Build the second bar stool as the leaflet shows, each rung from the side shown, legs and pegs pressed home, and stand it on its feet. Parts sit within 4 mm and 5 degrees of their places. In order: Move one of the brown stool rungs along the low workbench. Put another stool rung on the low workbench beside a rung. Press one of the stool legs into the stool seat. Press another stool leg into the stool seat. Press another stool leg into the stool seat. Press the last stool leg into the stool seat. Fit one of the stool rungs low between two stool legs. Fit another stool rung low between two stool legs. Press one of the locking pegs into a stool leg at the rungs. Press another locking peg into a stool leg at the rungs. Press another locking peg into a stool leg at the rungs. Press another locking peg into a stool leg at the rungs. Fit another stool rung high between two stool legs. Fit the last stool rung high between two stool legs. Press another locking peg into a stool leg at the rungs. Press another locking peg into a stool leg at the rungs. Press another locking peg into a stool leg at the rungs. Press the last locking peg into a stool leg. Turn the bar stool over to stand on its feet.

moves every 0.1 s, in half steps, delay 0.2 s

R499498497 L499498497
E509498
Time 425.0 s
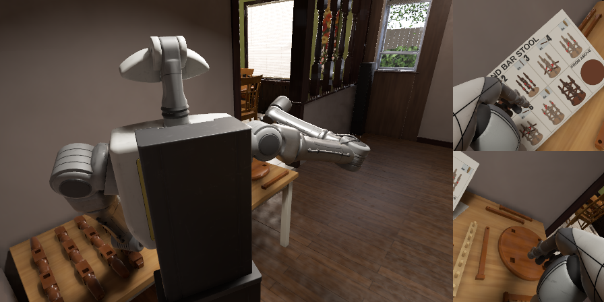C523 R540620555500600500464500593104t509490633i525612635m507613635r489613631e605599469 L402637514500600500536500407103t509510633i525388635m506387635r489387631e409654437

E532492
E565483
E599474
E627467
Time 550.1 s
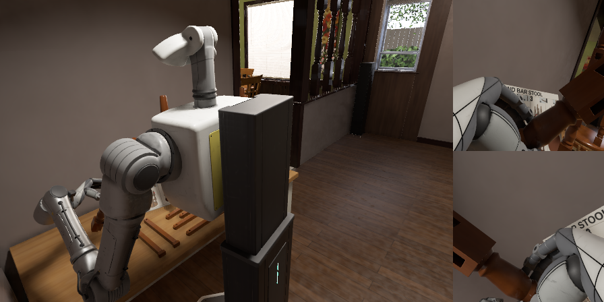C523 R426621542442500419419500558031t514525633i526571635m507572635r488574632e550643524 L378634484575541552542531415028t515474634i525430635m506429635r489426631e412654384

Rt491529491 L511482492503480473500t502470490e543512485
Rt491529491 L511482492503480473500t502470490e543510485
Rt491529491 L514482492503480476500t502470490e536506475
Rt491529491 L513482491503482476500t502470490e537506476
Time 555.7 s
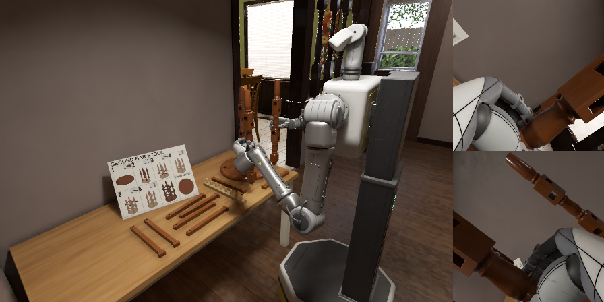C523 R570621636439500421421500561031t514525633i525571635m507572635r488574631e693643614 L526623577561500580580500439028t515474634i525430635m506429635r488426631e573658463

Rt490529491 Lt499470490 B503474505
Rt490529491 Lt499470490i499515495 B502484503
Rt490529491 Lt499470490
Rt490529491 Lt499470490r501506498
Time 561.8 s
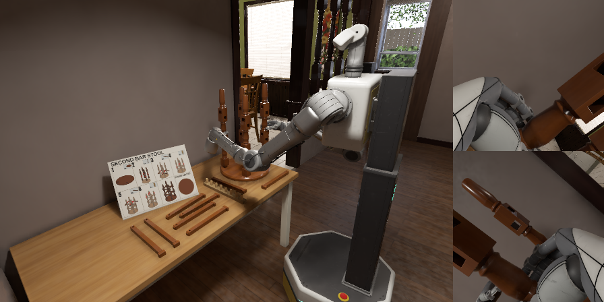C523 R554630653415503448448500586031t514525633i525571635m507572635r489573631e678656605 L488635650569507573573501431028t515474634i525430635m506429635r489426631e529630529

Rt490528491 L502506499t497471491m501508497
Rt490528491 L502506499t497471491
Rt490528491 L500506497t497471490
Rt490528491m500493498 L500504497t497471490
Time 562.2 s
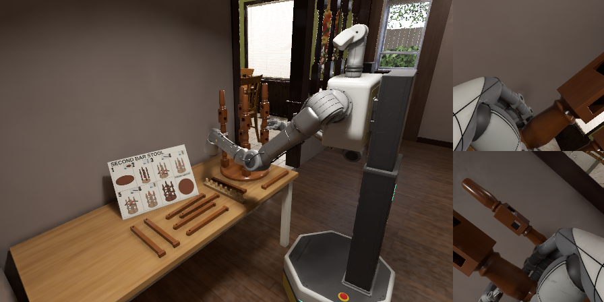C523 R554630653415503448448500586031t514525633i525571635m507572635r489573631e678656605 L488636650569507572573501431028t515474634i525430635m507429635r488426631e530630529

Rt490528491 L503502498t497471490
Rt490528491 L503502498t497471491m499508497
Rt490528491 L500502497t497471491
Rt490528491 L500504497t497471491
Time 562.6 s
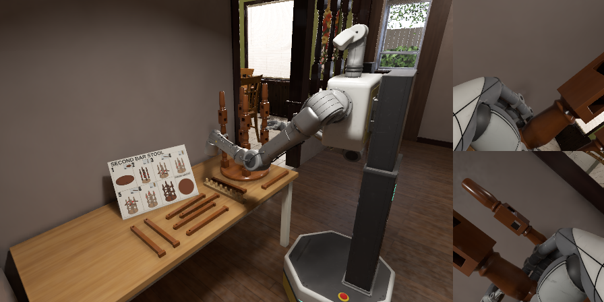C523 R554630653415503448448500586031t514525633i525571635m507572635r489574631e678656605 L488638650569507573573501431028t515474634i525430635m507429635r488426631e530630530

Rt490528491 L500506497t497471491
Rt490528491 L500508497t497471491
Rt490528491 L502510496t497471491
Rt490528491 L503512498t497471491
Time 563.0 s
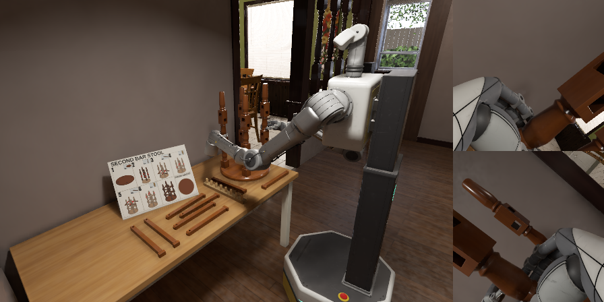C523 R554630652415503448448500586031t514525633i525571635m507572635r489574631e678656605 L488638650569507573573502431028t515474634i525430635m506429635r488426631e530629530

Rt490528491i499486495 L503514498t497471491
Rt490528491 L500512497t497472491r501505499
Rt490528491 Lt497472491
Rt490528491 Lt497472491
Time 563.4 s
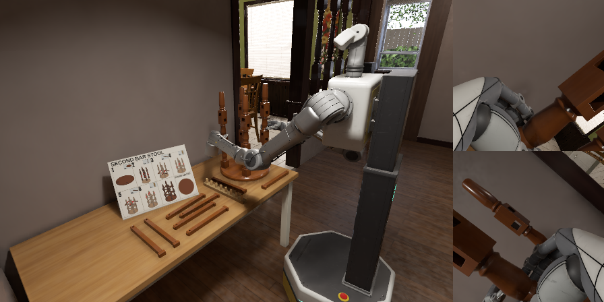C523 R554630652415503448448500586030t514525633i526571635m507572635r489574631e678656606 L488639650569506573573502431027t515473634i526430635m507430635r489426631e530629531

Rt490528491i498487496 Lt497472491
R500500497t490529491 Lt497472491
R499504496t490529491 Lt497472491
R499506496502498499500t490528491 Lt497472491
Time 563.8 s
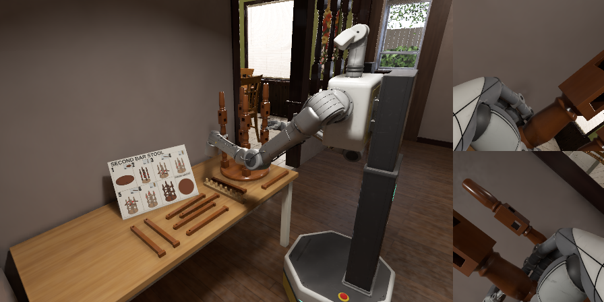C523 R554630652414503448448500586030t514525633i525571635m507572635r489574631e678656606 L488639650569506573573502431027t515473634i526430635m507430635r489426631e530629531

R499508496503498498500t490528491 Lt497472491
R499508496t490528491i499486496 Lt497472491
R499508496t490528491 Lt497472491
R500504497t490528491 Lt497472491
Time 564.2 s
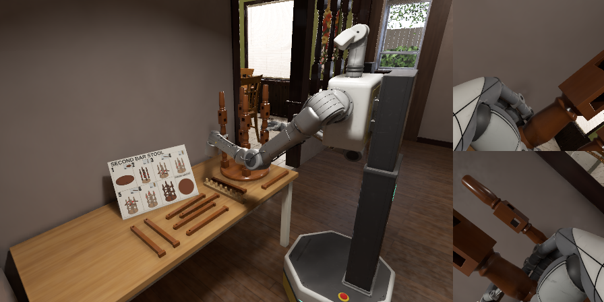C523 R554632652415505448447499585030t514525633i526571635m507572635r489574631e679656606 L488639650569506573573502431027t515473634i526430635m507430635r489426631e530629531

Rt490528491i498487496 Lt497472491
R500502497t490528491 Lt497472491
R500504497t490528491 Lt497472491
R500506497t490528491 Lt497472491
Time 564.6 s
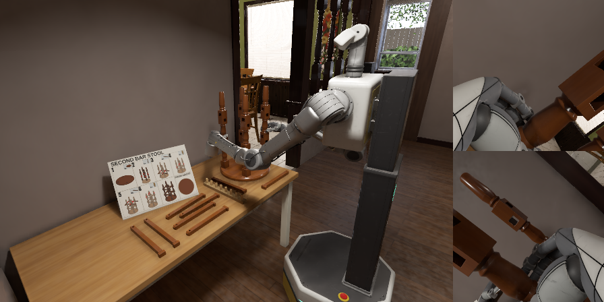C523 R554633651415504448447499585030t514525633i526571635m507572635r489574631e679656606 L488639650569506573573502431027t515473634i526430635m507430635r489426631e530629531

R502510499t490528491 Lt497472491
R502512499t490528491 Lt497472491
R502516499t490528491 Lt497472491
R500516500t490527492r500494498 Lt497472491
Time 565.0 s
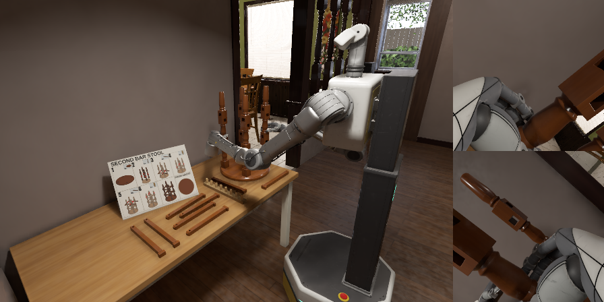C523 R555634651415504448448498585030t515525633i526571635m507572635r489574631e680656606 L488639650569506573573502431027t515473634i526430635m507430635r489426631e530629531

R500518500t490527492 Lt497472491
R498520501t490527492 Lt497472491
R500498500500500500500t503529491i497486495m498493497r500496499 L500500500500500500500t497472491
R500498500499500498500t503529491 Lt497472491
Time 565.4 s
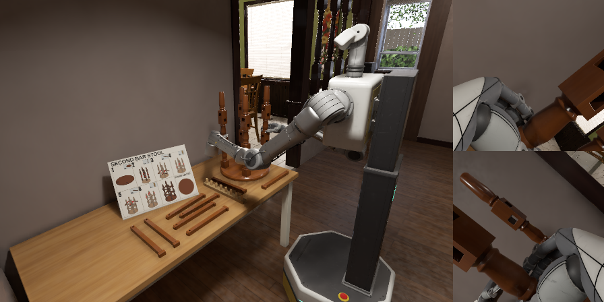C523 R554635651415504448448498585029t515526633i526571635m508571635r489574631e680656606 L488639650568506573573502431026t515473634i526430635m507430635r489426631e530629531

Rt503529492i497486496 L499500498t497472491
Rt503528492 Lt497471491m500506498
Rt502528492 Lt497471491
Rt502528491 Lt497471491
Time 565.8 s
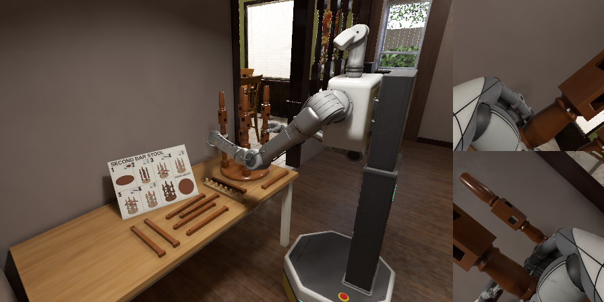C523 R554634652415504448448498585029t515527634i525571635m507572635r489574631e680656606 L488639650569506572573502431026t515473634i525431635m507430635r489427631e530629531

R500500497498498497500t502528491 Lt497471491
R500496497t502528491 Lt497471491
R502492499t502528491 Lt497471491
R500492497500492497500t502528491 Lt497471491
R498492497500482497500t502528491m500493498 Lt497471491
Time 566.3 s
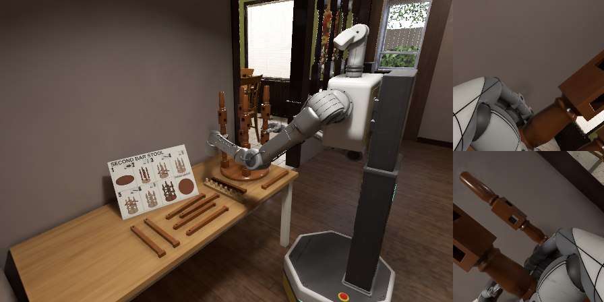C523 R554634651416504447447499585028t515527634i524571635m506571634r489574631e680656606 L488639650569506572573502431027t515473634i525431635m507430635r489427631e530629531

R494494499500476497500t501528491i499484495 Lt497471491
R496496501500476497500t501528491i499485495 Lt497471491
R498496501502480499500t501528491 Lt497471491
R501498502500484500500t501528491 L500500497t497471491
